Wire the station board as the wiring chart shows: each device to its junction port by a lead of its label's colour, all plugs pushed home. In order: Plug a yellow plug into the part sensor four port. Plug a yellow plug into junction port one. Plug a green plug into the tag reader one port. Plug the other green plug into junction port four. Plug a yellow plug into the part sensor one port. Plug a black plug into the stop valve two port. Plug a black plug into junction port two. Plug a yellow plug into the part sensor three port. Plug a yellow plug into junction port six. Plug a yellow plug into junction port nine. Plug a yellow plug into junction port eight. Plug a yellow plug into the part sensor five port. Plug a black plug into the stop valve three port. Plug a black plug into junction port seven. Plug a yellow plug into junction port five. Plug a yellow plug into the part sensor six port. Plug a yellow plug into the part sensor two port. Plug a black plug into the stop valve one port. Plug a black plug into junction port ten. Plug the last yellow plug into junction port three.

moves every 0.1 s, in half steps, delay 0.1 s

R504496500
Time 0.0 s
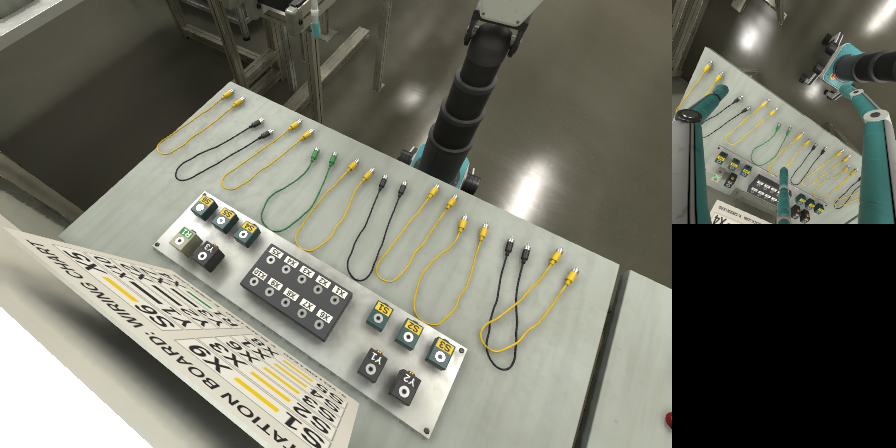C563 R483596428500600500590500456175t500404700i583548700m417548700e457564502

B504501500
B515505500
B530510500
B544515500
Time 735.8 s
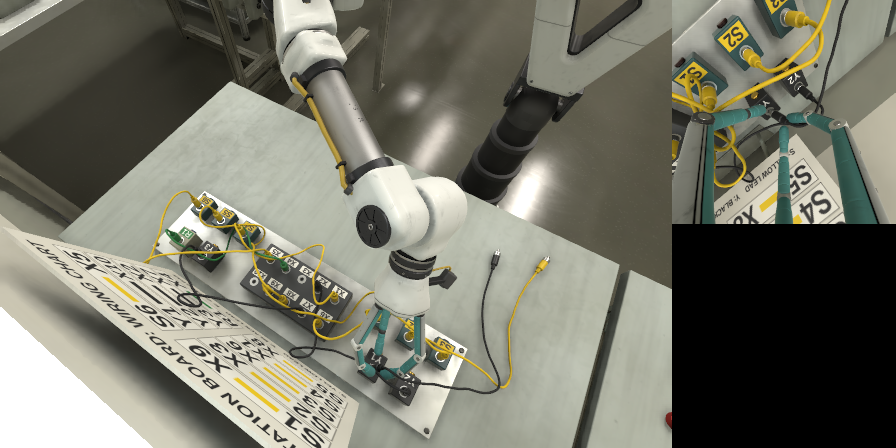C563 R512647259484580442490441420028t500463700i509505700m489506699e483560376

Ri499500498
Ri503501499
Ri505501499
Ri506501500
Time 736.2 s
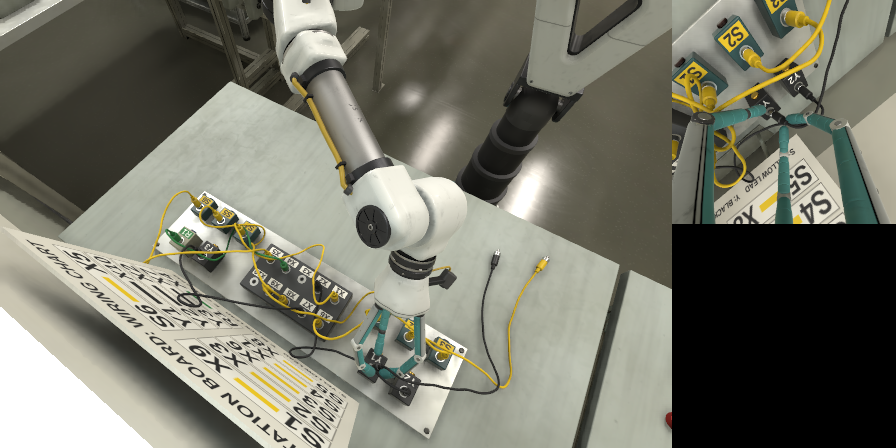C563 R512647259484580442490441420028t500463700i509506699m489506699e483560376

Ri503501501
Ri500501501
hold
hold
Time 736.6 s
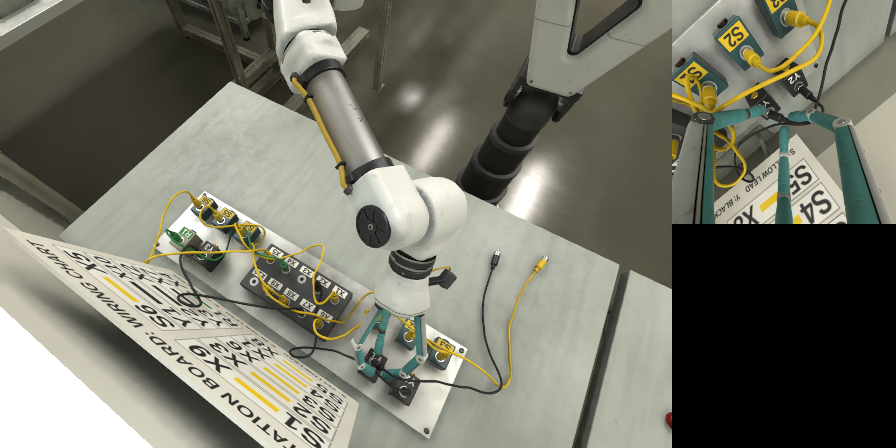C563 R512647260484580443490441420030t500463700i512506699m489506699e483560376

hold
hold
hold
hold
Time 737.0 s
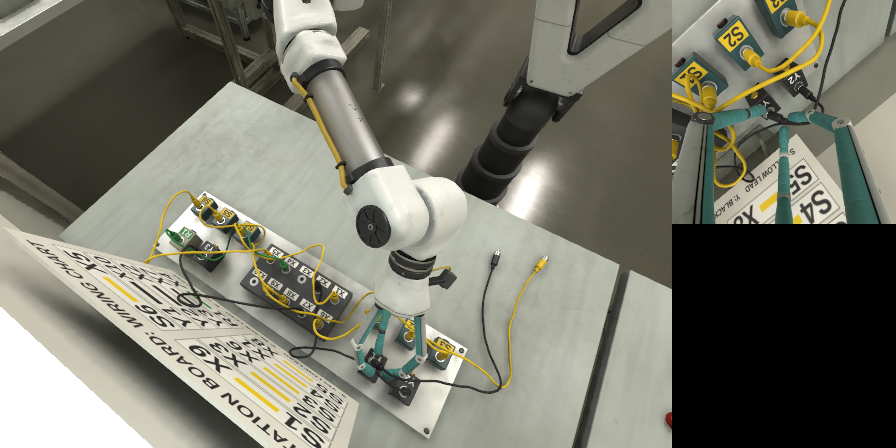C563 R512647260484580442490441420030t500463700i512506699m489506699e483560376

Rt500508500
hold
Rt500508499
Rt500504499
Rt500503500
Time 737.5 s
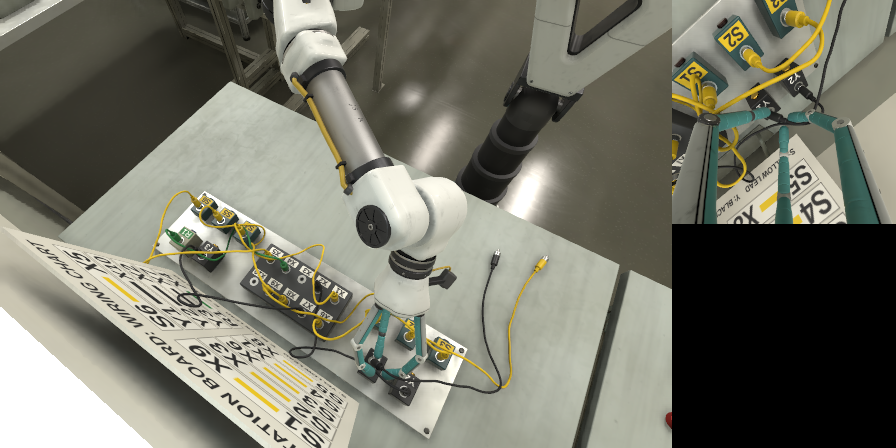C563 R512647260484580442490441420024t500471700i512506699m489506699e483560376

hold
hold
hold
hold
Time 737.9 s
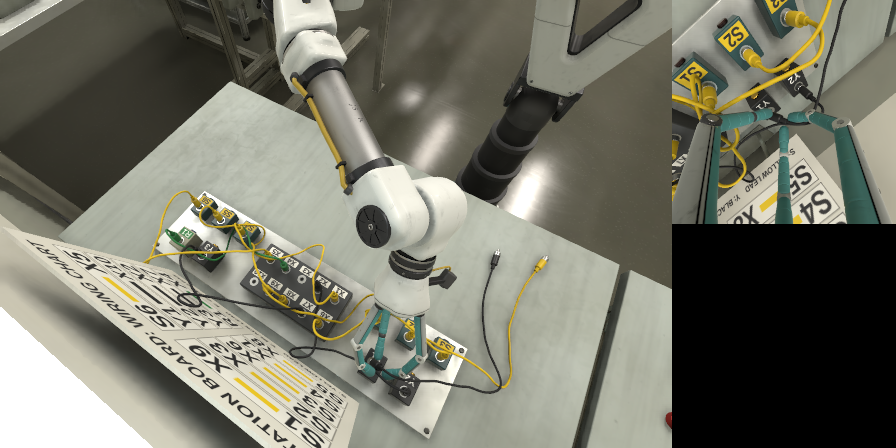C563 R512647260484580442490441420022t500473700i512506699m489506699e483560376

hold
hold
hold
Rt500506500
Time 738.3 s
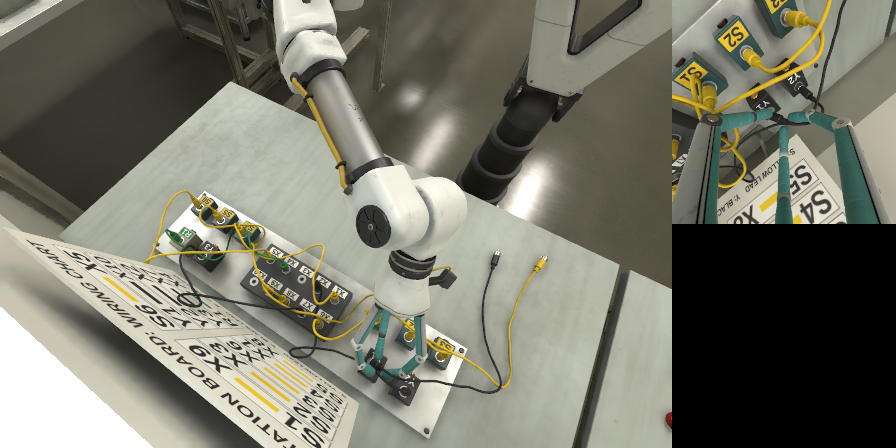C563 R512647260484580442490441420022t500473700i512506699m489506699e483560376

hold
Rt500505500
hold
hold
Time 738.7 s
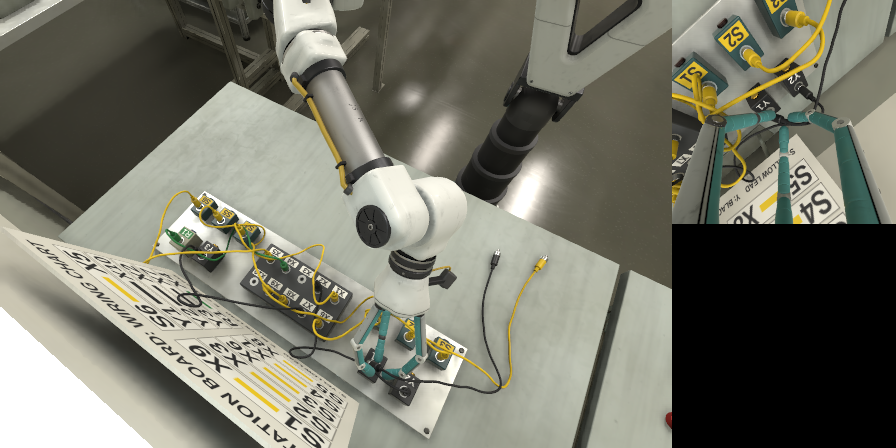C563 R512647260484580442490441420019t500479700i512506699m489507699e483560376

hold
hold
hold
hold
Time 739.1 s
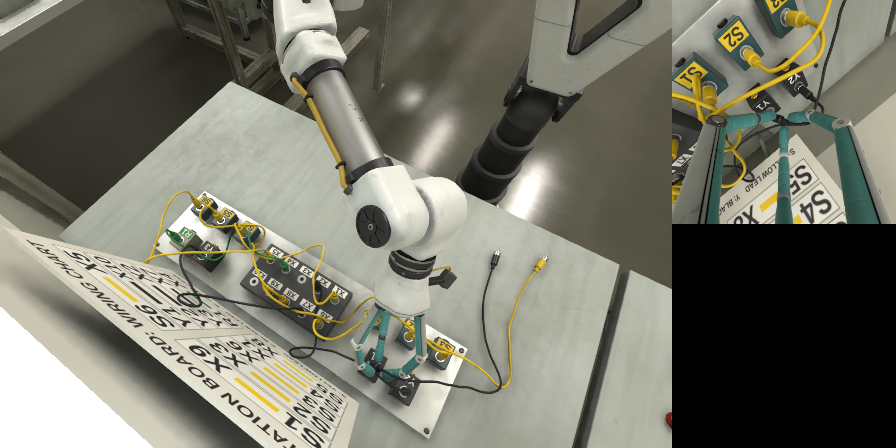C563 R512647260484580442490441420019t500480700i512506699m488507699e483560376

hold
hold
hold
hold
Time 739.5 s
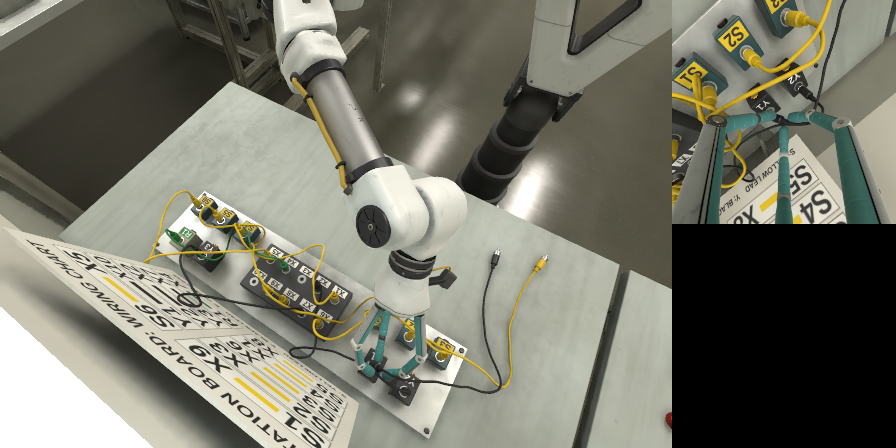C563 R512647260484580442490441420019t500480700i512506699m488507699e483560376

hold
Rt500503500
hold
Rt500503500
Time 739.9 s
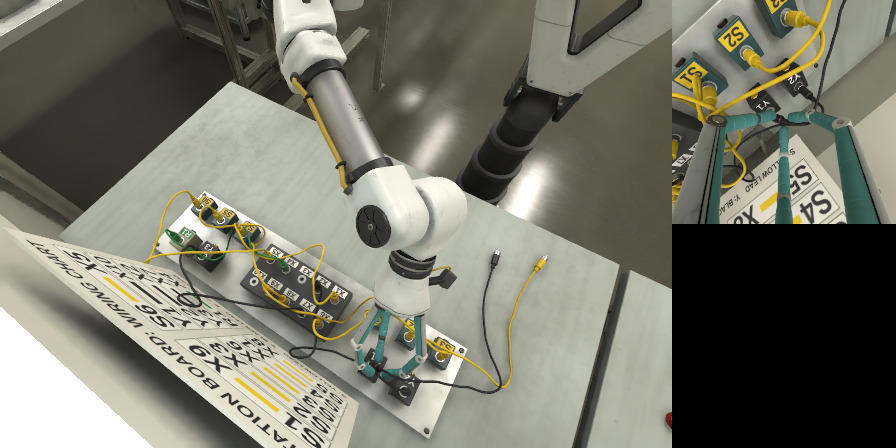C563 R512647260484580442490441420018t500480700i512506699m488507699e483560376

Rt500503499
Rt500504499i499500500
hold
Rt500502499i498500500
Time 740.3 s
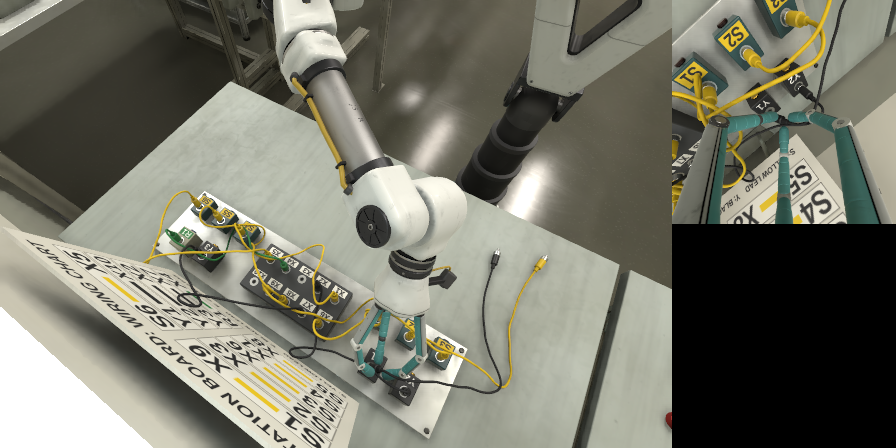C563 R512647260484580442490441420017t500484699i512507700m488507700e483560376

Rt500499500i497499500
Rt500497500i496498500
Rt500496501
Rt500498501i497498499
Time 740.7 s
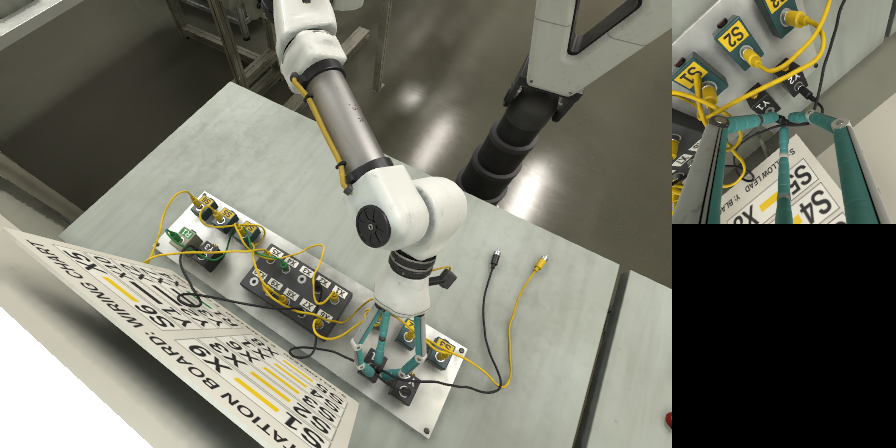C563 R512647260484580442490441420017t500482699i510506700m488507700e483560376

Rt500500501i499499498
Rt500501500i502501499
Rt500502499i504502499
Rt500503499i505503500
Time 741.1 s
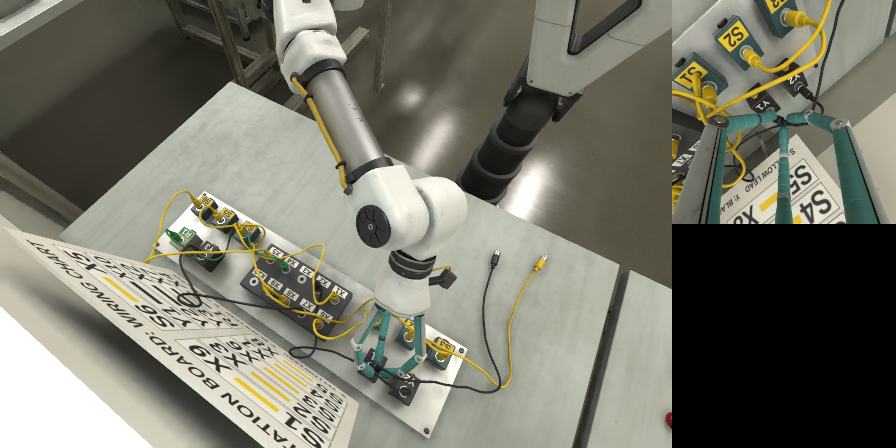C563 R512647260484580442490441420017t500481700i510505699m488507700e483560376

Rt500503499
Ri501502502
Rt500499500i497500501
Ri496498501m504497500
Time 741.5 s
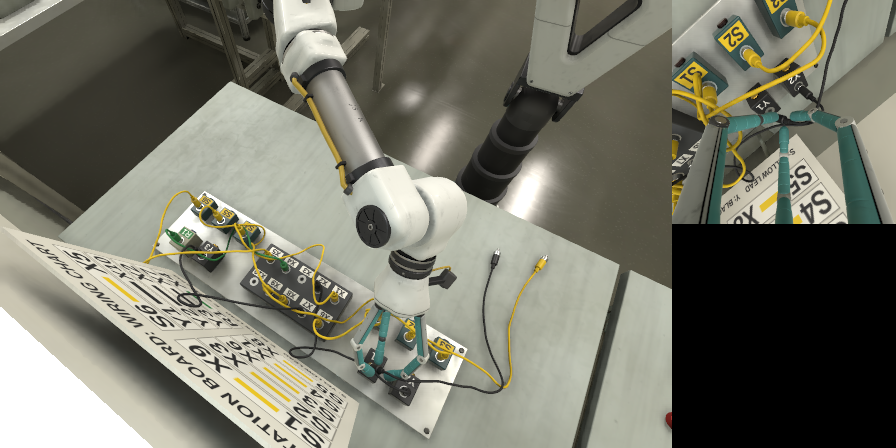C563 R512647260484580442490441420019t500484699i515509699m488507700e483560376

Ri494496500
Ri494496500m504498500
Rt500500501i493496499
Ri491495497
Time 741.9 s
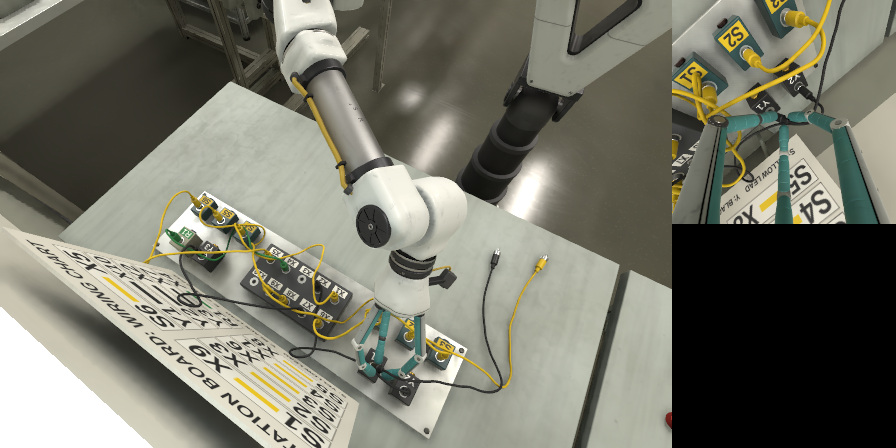C563 R512647260484580442490441420015t500482699i511506701m490506700e483560376

hold
Rt500502500i494497497
Rt500503499i497498498
Rt500504498i499499498
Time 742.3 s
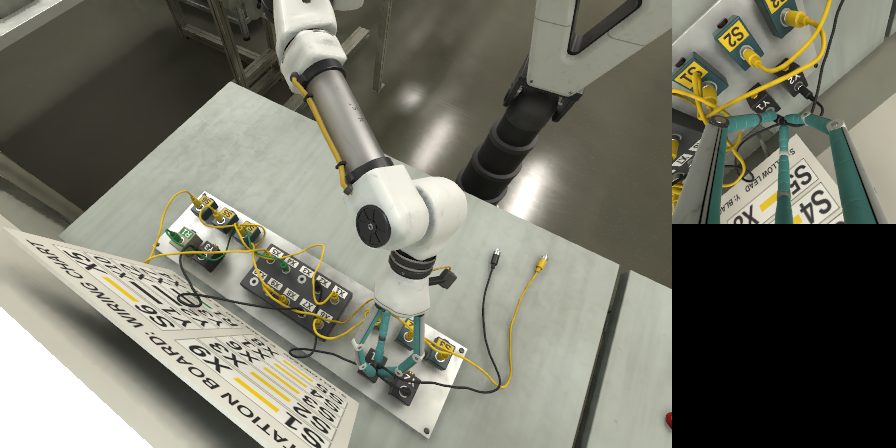C563 R512647260484580442490441420012t500481700i506504699m490506700e483560376

Rt500505498i501500499
Rt500505498i502500500
Ri502500500
hold
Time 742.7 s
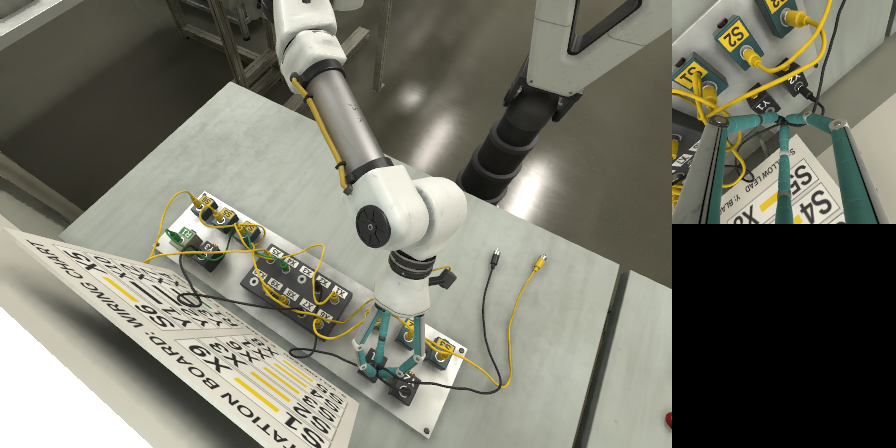C563 R511647260484580443490441420012t500484699i508505699m491506700e483560376

hold
Rt500497501i498498500m502498499
Rt500495502i496497500m503496498
Ri496498501m505495498
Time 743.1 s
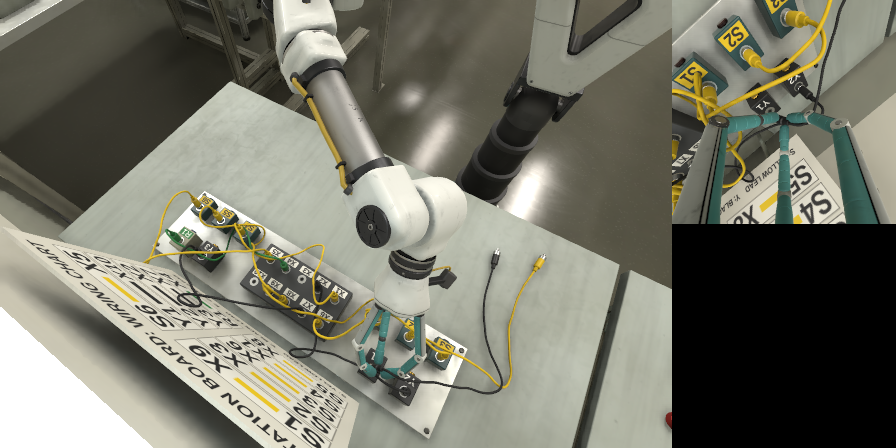C563 R512647260484580442490441420012t500484699i510505699m491506700e483560376

Rt500497502i496499501m506496498
Rt500501501i496500500m506497498
Rt500504499i496500498m505499498
hold
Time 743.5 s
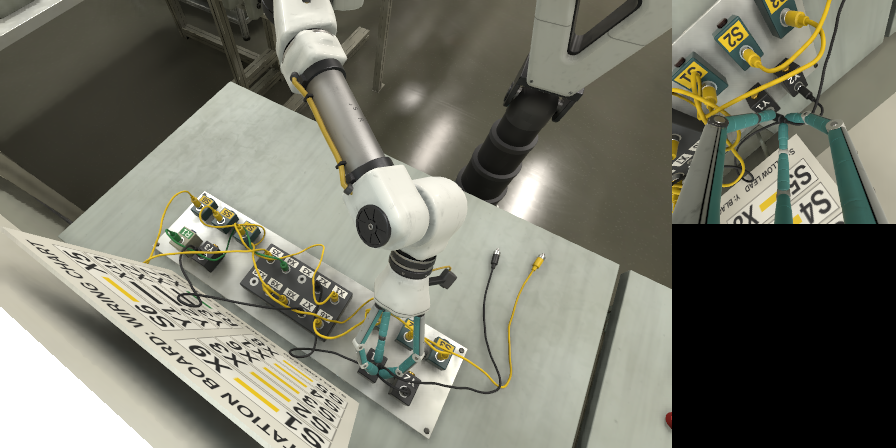C563 R512647259484580442490441420012t500479701i507504701m494503699e483560376

hold
hold
R504496504
R505494507
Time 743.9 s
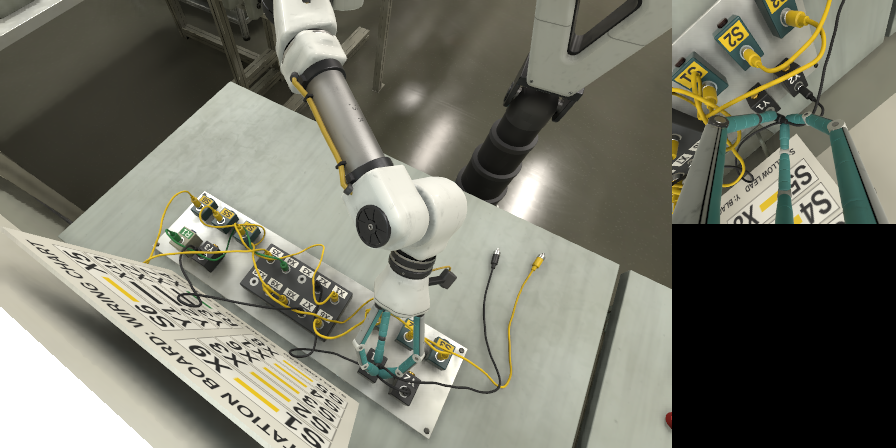C563 R512647260484580442490441420010t500481700i507505700m495504699e483560376

R509494509
R511494511
R511496513
R509496511
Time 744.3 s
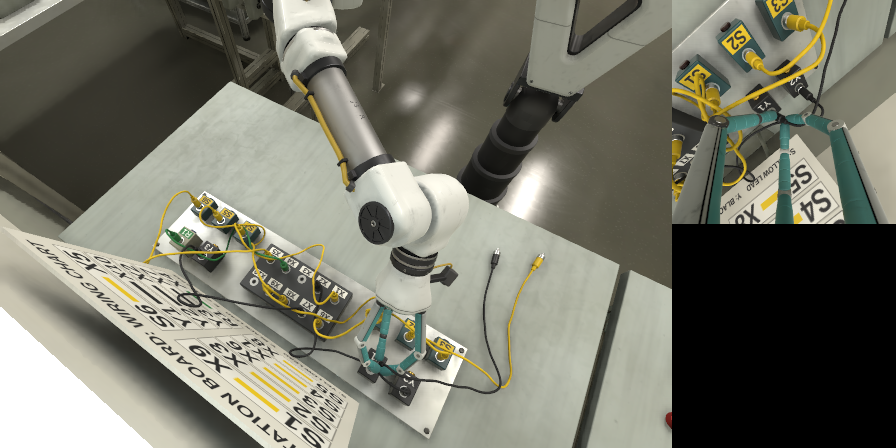C563 R512647261484580442490441420009t500481700i506505700m495504698e483560376

R507496509
hold
hold
hold
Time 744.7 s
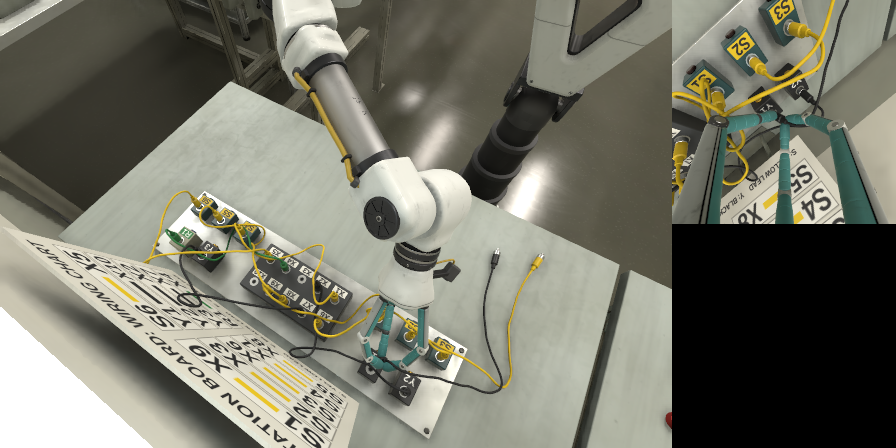C563 R513647262484580442490441420009t500481700i506505700m495504698e483560377

Rt500502499i502500500m495500502
Rt500503499i503499500m493500503
Rt500504498m491500503
Rt500504498i502498499m496500501
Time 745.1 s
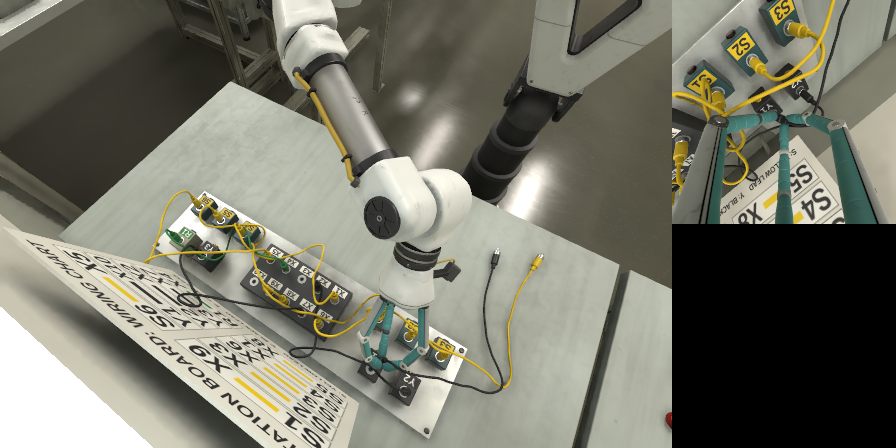C563 R513647262484580442490441420012t500482700i508505700m491504700e483560377

Rt500502499i500498499m502500499
Rt500499500i498499498m505500498
Rt500496502i495500498m508500497
Ri493502499m510499497
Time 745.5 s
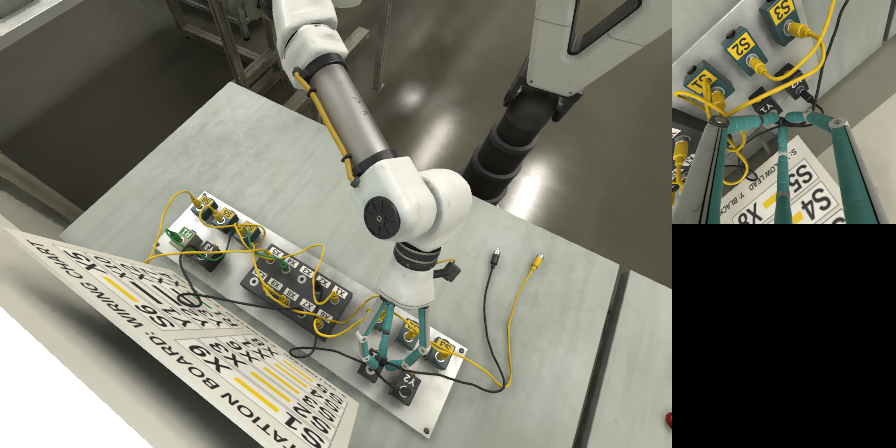C563 R513647262484580442490441420013t500485698i510503699m488505701e483560377

Rt500497502i492503500m511499497
Ri493503500m509497497
Rt500501500i497502501m503496498
Rt500503499i501499500m499497500
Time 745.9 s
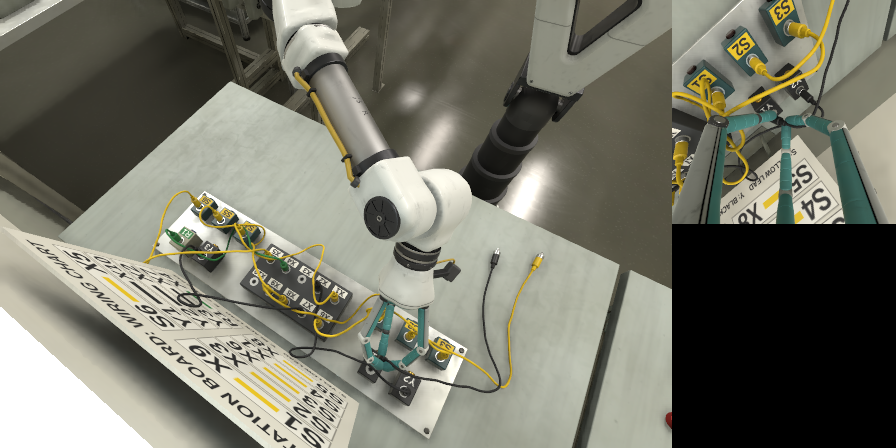C563 R513647262484580442490441420010t500480701i504506699m497506699e483560377

Rt500505498i503498500m496498501
Rt500507498m494498502
Rt500506498i503500500m492497502
Rm494496501
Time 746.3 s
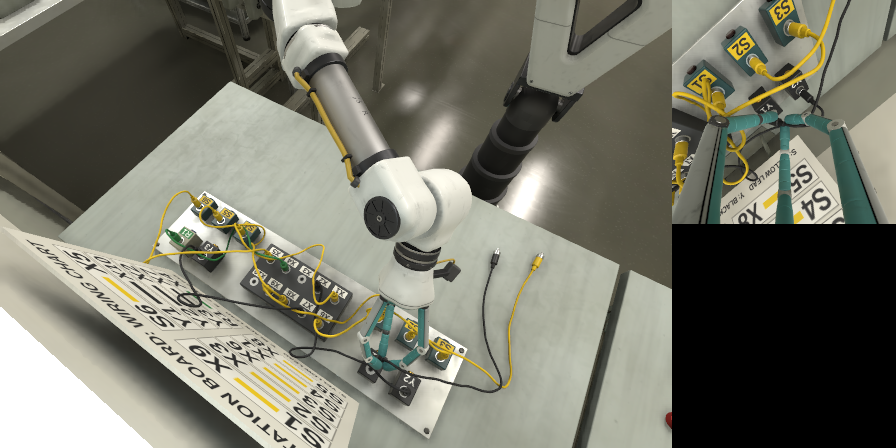C563 R513647262484580442490441420009t500484699i506504700m492505700e483560377

Rt500500499i501500500m499496499
Rt500496501m504499498
Rt500493502m508502497
Rt500492502m510503497
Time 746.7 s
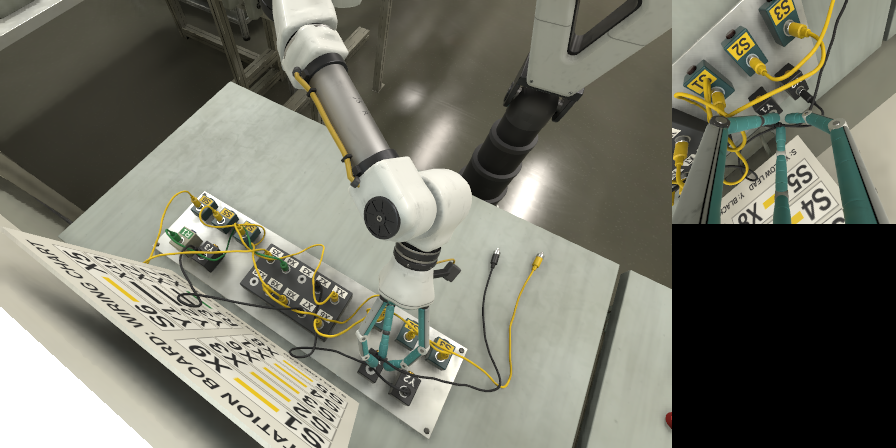C563 R513647262484580442490441420011t500486698i508504699m488502700e483560377

Rt500493502m510503498
Rt500497501
Rt500503500m499499501
Rt500505499m495498501
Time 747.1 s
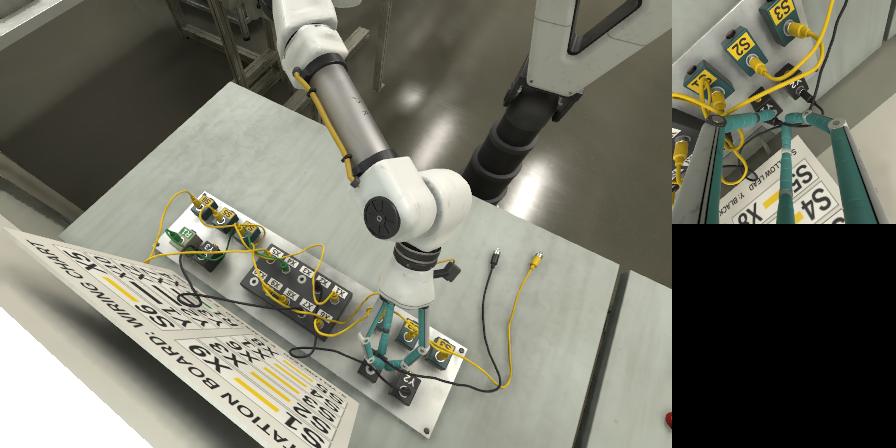C563 R513647262484580442490441420013t500477701i508504700m498506698e483560377

Rm495498501
hold
hold
hold
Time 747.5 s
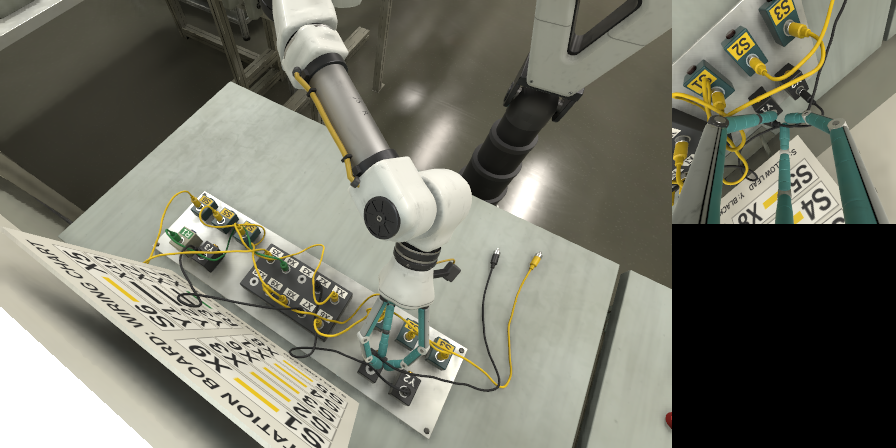C563 R513647262484580442490441420010t500482700i508503699m494505699e483560377

hold
hold
hold
hold
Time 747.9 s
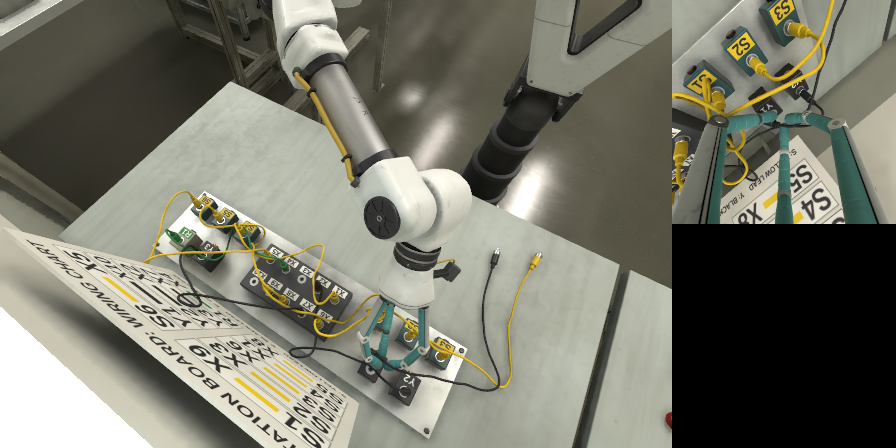C563 R513647262484580442490441420010t500482700i508503699m494505699e483560377

hold
hold
hold
hold
hold
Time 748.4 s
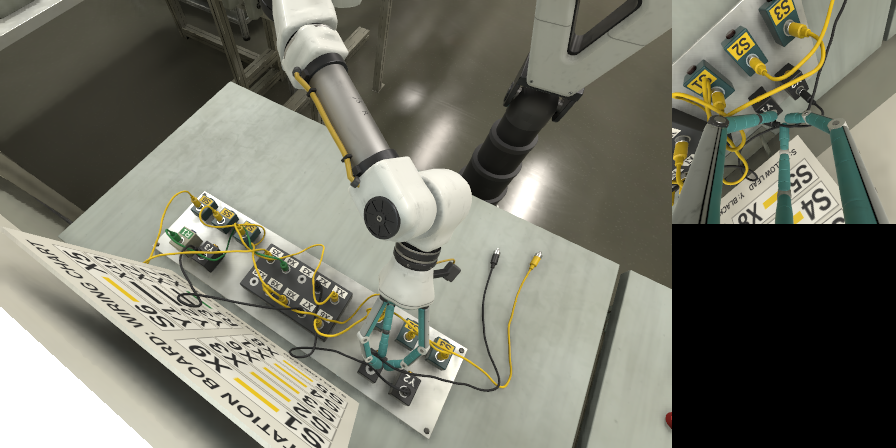C563 R513647262484580442490441420010t500482700i508503699m494505699e483560377

hold
Ri495498499m504497499
hold
Ri496499499
Ri498500499m502499499
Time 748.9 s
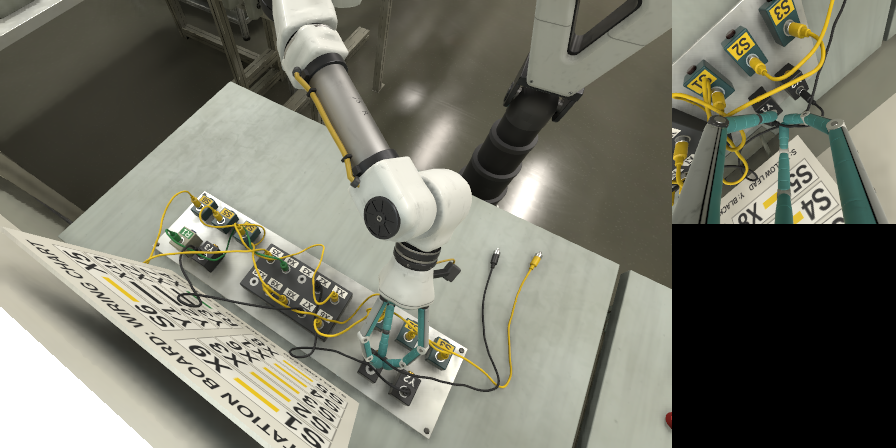C563 R513647262484580442490441420007t500482700i505502699m495503699e483560377

hold
hold
hold
hold
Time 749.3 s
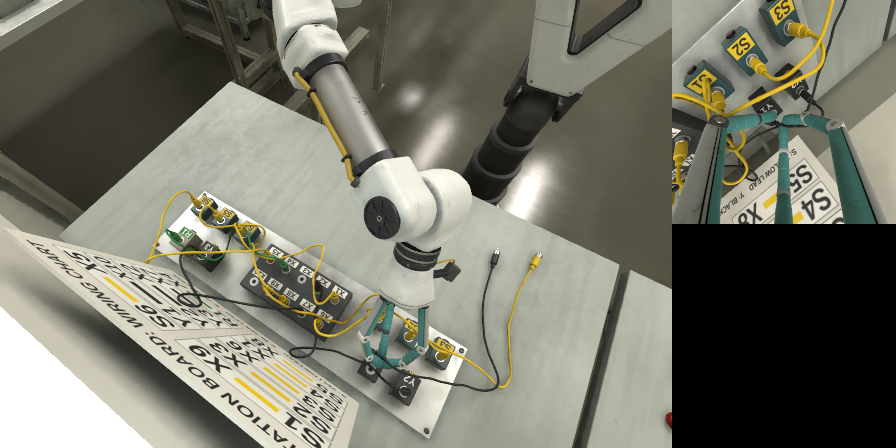C563 R513647262484580442490441420006t500482700i505502698m495502699e483560377

hold
R504486498
R508470497
R515444491
